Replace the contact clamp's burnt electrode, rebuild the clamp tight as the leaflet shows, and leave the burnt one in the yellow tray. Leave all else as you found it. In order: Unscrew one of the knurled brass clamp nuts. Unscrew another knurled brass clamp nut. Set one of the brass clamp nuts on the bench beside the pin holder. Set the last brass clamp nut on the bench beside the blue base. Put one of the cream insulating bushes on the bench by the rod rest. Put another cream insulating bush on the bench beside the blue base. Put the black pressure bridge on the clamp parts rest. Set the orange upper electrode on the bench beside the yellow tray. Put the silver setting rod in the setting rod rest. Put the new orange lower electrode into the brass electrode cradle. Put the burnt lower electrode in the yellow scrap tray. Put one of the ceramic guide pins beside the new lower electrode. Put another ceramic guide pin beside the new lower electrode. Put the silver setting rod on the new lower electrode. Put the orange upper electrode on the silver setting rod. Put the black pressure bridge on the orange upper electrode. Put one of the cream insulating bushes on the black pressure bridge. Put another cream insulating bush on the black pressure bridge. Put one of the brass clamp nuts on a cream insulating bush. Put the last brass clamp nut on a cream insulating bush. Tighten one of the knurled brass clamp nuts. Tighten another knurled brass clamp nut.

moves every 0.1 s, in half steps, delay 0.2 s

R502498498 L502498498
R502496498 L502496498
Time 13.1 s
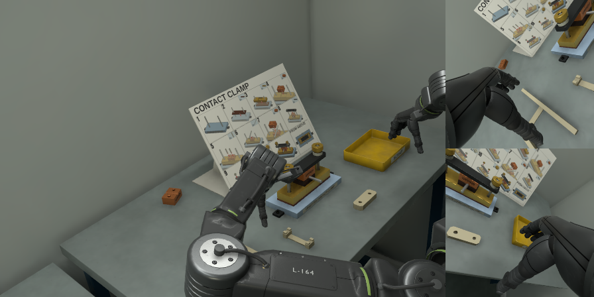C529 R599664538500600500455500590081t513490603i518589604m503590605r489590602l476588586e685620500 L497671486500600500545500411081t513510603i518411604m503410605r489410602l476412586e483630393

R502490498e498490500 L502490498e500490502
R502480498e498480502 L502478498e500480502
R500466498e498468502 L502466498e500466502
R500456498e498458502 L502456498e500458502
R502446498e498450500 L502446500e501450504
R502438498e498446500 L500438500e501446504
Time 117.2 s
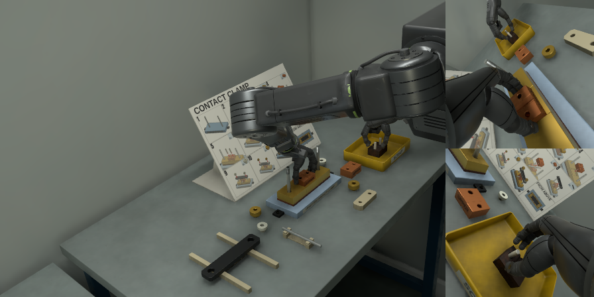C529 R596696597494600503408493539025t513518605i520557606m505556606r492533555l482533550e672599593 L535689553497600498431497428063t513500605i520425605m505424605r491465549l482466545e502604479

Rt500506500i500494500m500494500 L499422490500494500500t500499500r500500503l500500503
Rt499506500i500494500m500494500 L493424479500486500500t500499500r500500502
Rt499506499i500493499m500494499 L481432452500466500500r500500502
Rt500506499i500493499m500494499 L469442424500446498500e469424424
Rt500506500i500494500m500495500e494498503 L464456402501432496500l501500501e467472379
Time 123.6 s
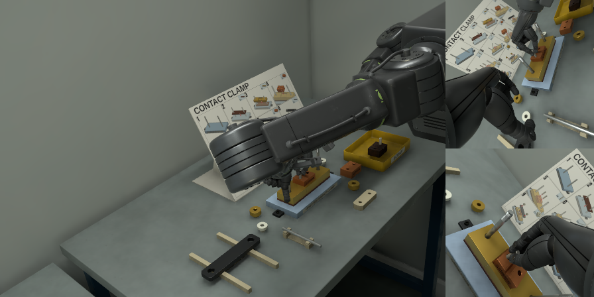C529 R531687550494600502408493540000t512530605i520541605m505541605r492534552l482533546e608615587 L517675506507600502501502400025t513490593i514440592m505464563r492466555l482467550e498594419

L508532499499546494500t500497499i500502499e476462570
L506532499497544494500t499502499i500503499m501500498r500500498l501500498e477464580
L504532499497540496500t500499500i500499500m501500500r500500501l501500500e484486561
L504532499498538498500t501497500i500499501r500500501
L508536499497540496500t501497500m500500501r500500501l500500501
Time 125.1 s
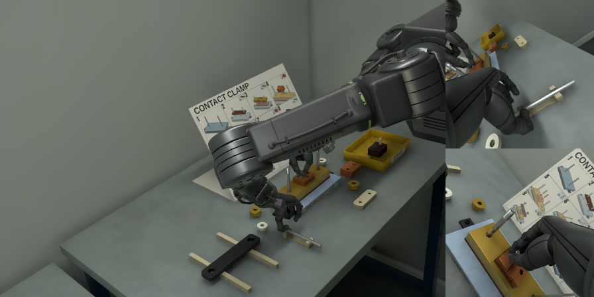C529 R532687550494600502408493540000t512530605i520541605m505541605r492534552l482533546e608615587 L520699505513598488432500426016t514480591i514441591m505464562r492466556l482467550e496607440

hold
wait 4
L500498500
Le499496508
hold
hold
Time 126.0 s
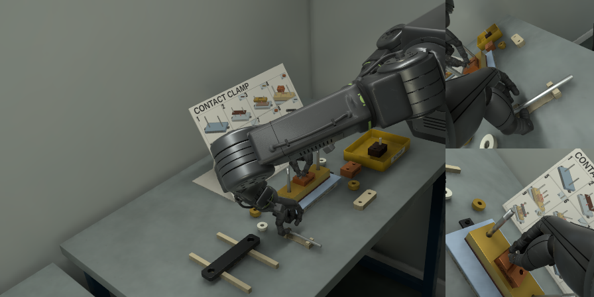C529 R532687550494600502408493540000t512530605i520541605m505541605r492534552l482533546e608615587 L520701505513598488432500427016t514480591i514441591m505464562r492466556l482467550e496608441

hold
hold
Rt500505499i499500500m500498499
Rt500501499i501506501m500505500r500500501l500500501
Rt500496500i501512501m500511500r500499502l500500503
Rt500494500i501513501m500513500r500499503
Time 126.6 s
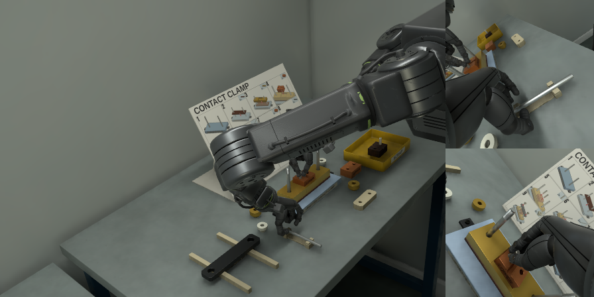C529 R532687550494600502408493540000t512530605i520541605m505542605r492534552l482533546e608615587 L520701505513598488432500427016t514480591i514441591m505464562r492466556l482467550e496608441

Rt500493501i500514500m500511500
Rt500496500i499506499m500505500l500500501
R502498500l500500501
R502494500r500500501
R502478500
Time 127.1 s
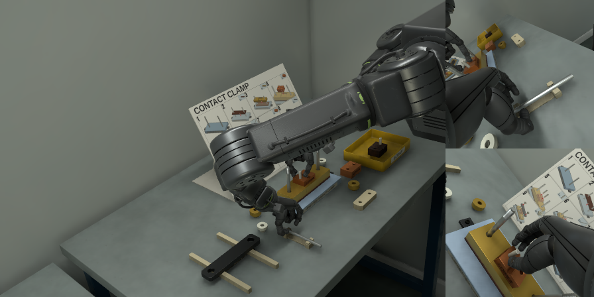C529 R532687550494600502408493540019t512523605i520556606m505555605r492533555l482533549e608615587 L520701505513598488432500427016t514480591i514441591m505464562r492466556l482467550e496608441

R504458501e498472512
R509438505e503460520
R518430512e512454525
R536432525
R556440541
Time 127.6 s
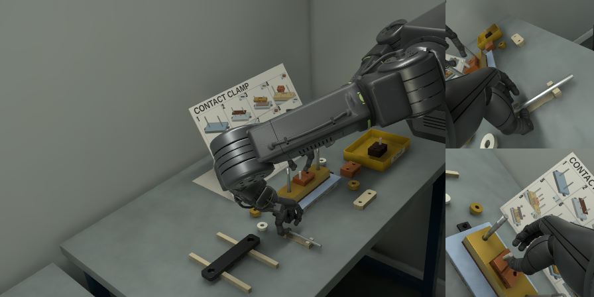C529 R532679550493600502409493540019t512523604i520555605m505555605r492533556l482533550e609609590 L520701505513598488431500427016t514480591i514441591m505464562r492466556l482467550e496608441

R579454559
R597468571e611460541
R606482578e626462535
R608494580e633466524
R608504580e637470513
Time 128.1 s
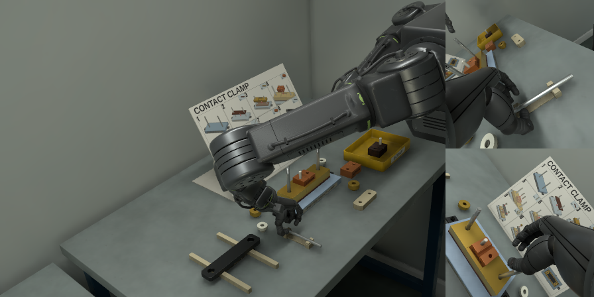C529 R546669561493600503409493540019t512523604i520555605m505555605r492533556l482533550e629601599 L520701505513598488432500427016t514480591i514441591m505464562r492466556l482467550e496608441

R608512578
R606516578500498500500
R606522578
R606528578
R606532576
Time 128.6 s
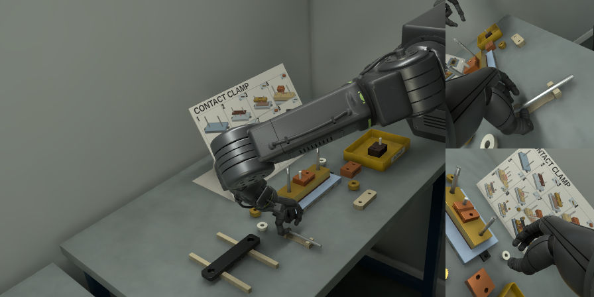C529 R569670579493600502408492539019t512523604i520555605m505555605r492533556l482533550e659595599 L520701505513598488432500427016t514480591i514441591m505464562r492466556l482467550e496608441

R603538574
R601544573
R594554567
R583562561
R561566544
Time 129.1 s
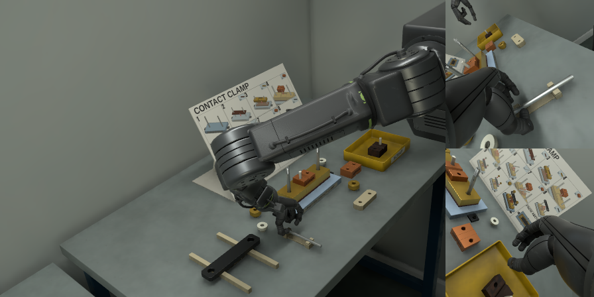C529 R592679595493600502408493539019t512523604i520555605m505555605r492533556l482533550e679593591 L520701505513599488432500427016t514480591i514441591m505464562r492466556l482467550e496608441

R538560527
R518540510
R506520501
R502504498502500500500
R502500498
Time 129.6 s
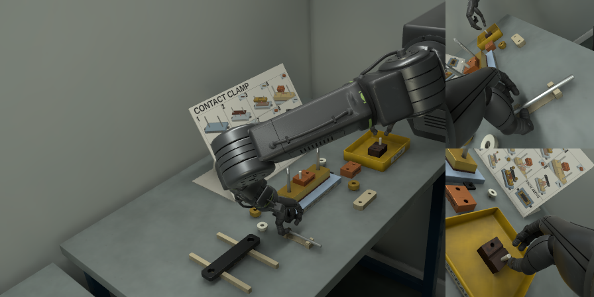C529 R602691603493600502408493539019t512523604i520555605m505555605r492533556l482533550e679596590 L520701505513598488432500427016t514480591i514441591m505464562r492466556l482467550e496608441

hold
hold
R499512496t500505500i500495500m500495500
R497522494
R497526494i500494500m500495500
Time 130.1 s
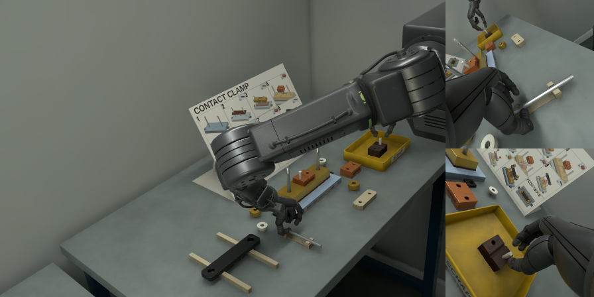C529 R602691603493600503408493539018t512524604i520555605m505555605r492533556l482533550e679596590 L520701505513599488432500427016t514480591i514441591m505464562r492466556l482467550e496608441

R499522496t500504500i500494500m500495500
Rt500504500i500494500m500495500
Rt500504500i500494500m500495500
Rt500504500i500495500m500495500
Rt500501499i500498499m500499499
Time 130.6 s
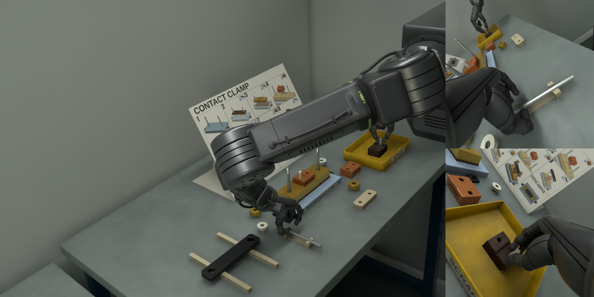C529 R602696603493600503408493539003t513531605i520546606m505547606r492533556l482533550e677599591 L520701505513598488432500427016t514480591i514441591m505464562r492466556l482467550e496608441

R500500498t500505498i499498498m500498498r500501498l500500499
R500496498i499498498r500500498l500500498
R500480498t501507498i500499499m500496499r500500497
R502460498l500500498
R499442490
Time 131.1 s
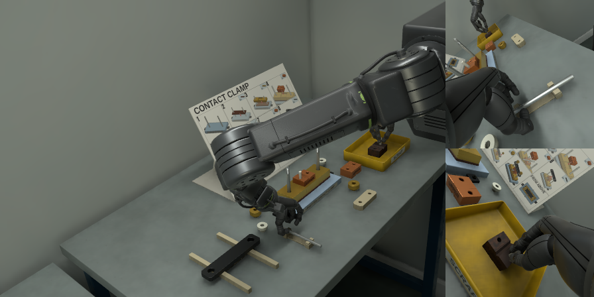C529 R602695603493600503408493539000t512531604i520542605m505545605r492534554l482533548e678598591 L520701505513598488432500427016t514480591i514441591m505464562r492466556l482467550e496608441

R493434477t501507499r499501499
R477432451e514472498
R463434424
R446440403
R434448392
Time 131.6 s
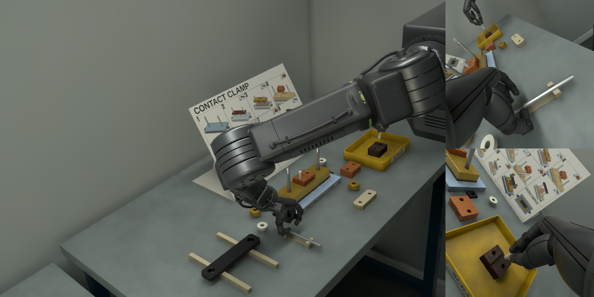C529 R598681596493600503408492539000t512531605i520541605m506545606r491534552l482533547e681592589 L520701505513598488432500427016t514480591i514441591m505464562r492466556l482467550e496608441

R422456390
R412464393e395526543
R403472401
R394476410
R386482419500500500500
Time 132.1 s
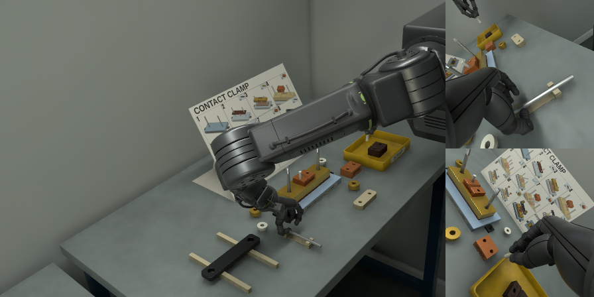C529 R581672574493600503408493539000t512531605i520541605m506545606r491534552l482533547e665597597 L520701505513599488432500427016t514480591i514441591m505464562r492466556l482467550e496608441

R379490428e336530509
R374498439e338526495
R372508451e348522481
R378520463
R389534473
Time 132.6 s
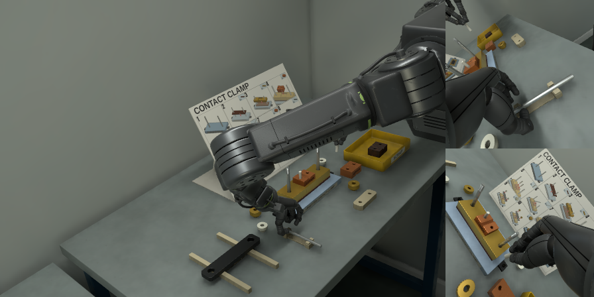C529 R554671559494600503408493539000t512531605i520541605m506545606r491534552l482533547e630603599 L520701505513599488431500427016t514480591i514441591m505464562r492466556l482467550e496608441

R421546483
R452550493
R480536499
R496520503500502502500
R502506502
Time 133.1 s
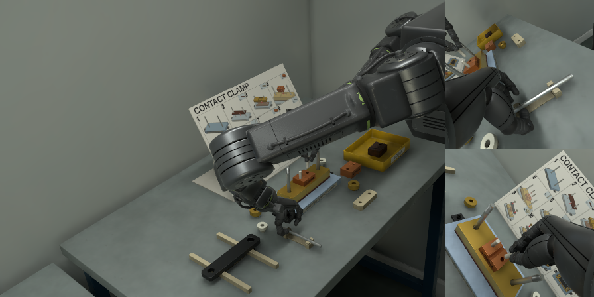C529 R537680555494600503408493539000t512531605i520541605m506545606r491534552l482533547e615610592 L520701505513599488431500427016t514480591i514441591m505464562r492466556l482467550e496608441

hold
hold
R501502504
R501506506
R501508504
R502510502e496500499
